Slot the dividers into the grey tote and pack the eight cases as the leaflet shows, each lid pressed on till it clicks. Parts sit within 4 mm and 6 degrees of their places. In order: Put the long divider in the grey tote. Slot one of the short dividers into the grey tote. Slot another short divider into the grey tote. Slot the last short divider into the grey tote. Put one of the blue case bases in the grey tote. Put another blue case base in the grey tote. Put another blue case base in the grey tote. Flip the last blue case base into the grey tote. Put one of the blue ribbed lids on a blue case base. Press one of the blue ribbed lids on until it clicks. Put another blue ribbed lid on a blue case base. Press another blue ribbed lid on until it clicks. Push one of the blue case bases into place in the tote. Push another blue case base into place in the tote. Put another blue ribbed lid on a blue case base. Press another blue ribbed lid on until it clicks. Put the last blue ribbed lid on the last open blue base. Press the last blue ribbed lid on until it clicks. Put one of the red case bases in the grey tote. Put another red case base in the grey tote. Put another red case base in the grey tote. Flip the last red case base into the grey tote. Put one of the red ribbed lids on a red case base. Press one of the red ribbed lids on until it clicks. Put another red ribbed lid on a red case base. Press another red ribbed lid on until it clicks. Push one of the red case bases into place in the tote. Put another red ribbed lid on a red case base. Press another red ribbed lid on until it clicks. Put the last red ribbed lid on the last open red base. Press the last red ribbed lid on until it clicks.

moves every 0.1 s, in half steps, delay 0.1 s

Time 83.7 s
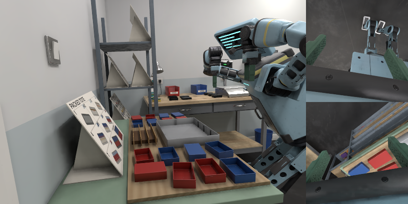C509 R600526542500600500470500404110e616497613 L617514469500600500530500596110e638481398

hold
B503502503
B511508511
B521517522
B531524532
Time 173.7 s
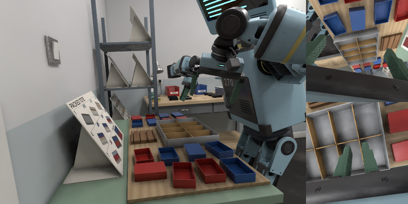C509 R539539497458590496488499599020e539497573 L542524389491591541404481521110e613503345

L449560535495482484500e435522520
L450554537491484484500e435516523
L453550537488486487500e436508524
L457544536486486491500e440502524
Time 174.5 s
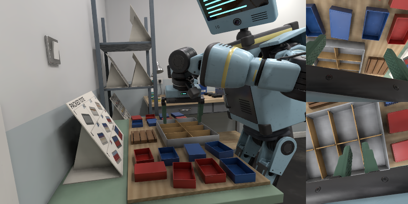C509 R539539497458591496488499599020e539498573 L523544404501597525400501501110e589506355

L473524520482492499500e459488525
L475516516483492500500e465486523
L478514511483492500500e469486522
L480510510486494501500e474488519
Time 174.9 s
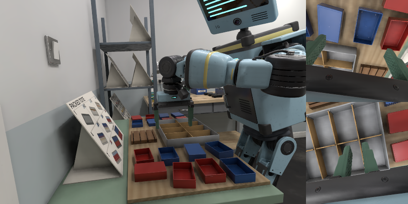C509 R539539497458591496488499599020e539498573 L516550409502599510400503493110e579503361

L483508507488496501500e479488515
L488508504491496501500e484492512
L490502503492498503500e489492508
L494502502
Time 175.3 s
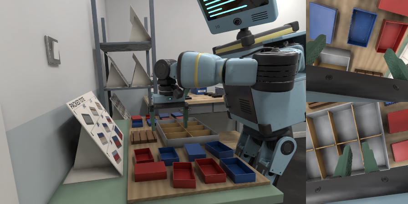C509 R539539497458591496488499599020e539498573 L513551410501600503401501490110e575501364

L498502501497500500500
hold
hold
hold
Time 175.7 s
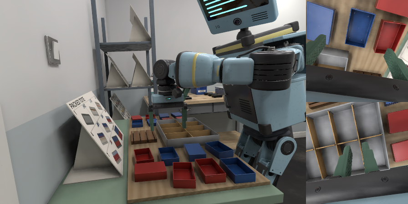C509 R539539497458591496488499599020e539498573 L512552410500600500401500489110e574501365

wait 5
R499502506502494499500 L499504498500500500496
R497502512503488498504e505484524 L499508498500500500486
R494504522504482495500e511482539 L500514500
R488502528505474494500 L500516500500500500489
